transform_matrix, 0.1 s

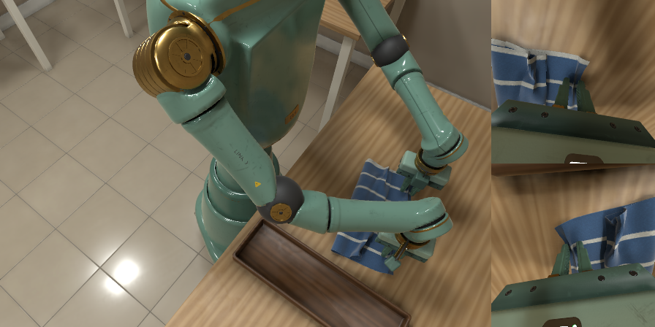R 509 -86 13, 0 0 -100, -98 -18 0, 15. L 471 111 13, 0 0 -100, 99 17 0, 15. Base. Camera 407 -533 878, -33 43 -84, 80 60 0
right matrix: 0.177 -0.984 0.001 0.509 -0.984 -0.177 -0.001 -0.086 0.001 -0.001 -1.000 0.013; gripper: 0.015
left matrix: -0.167 0.986 0.001 0.471 0.986 0.167 -0.004 0.111 -0.004 0.001 -1.000 0.013; gripper: 0.015
base: 0.000 0.000 0.000

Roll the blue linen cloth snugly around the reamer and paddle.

right matrix: 0.177 -0.984 0.002 0.507 -0.984 -0.177 0.001 -0.087 0.000 -0.002 -1.000 0.011; gripper: 0.011
left matrix: -0.168 0.986 0.001 0.468 0.986 0.168 -0.001 0.111 -0.001 0.001 -1.000 0.010; gripper: 0.011
